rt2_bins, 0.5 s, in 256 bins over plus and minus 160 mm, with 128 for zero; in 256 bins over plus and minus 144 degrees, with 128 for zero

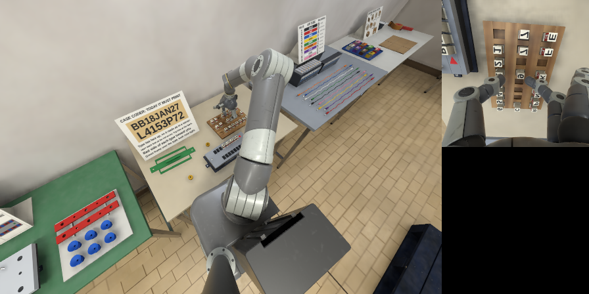R 613 -290 101, 0 1 -100, 99 13 1, 39, tips 0 -32 176, 30 120 162, 0 30 178, -30 124 157. Base. Camera 0 122 872, 46 -26 -85, -50 -87 0

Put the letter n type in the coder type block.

0 188 79 115 128 128 128 189 128 128 128 128 128 128 128 128 128 128 128 128 128 128 128
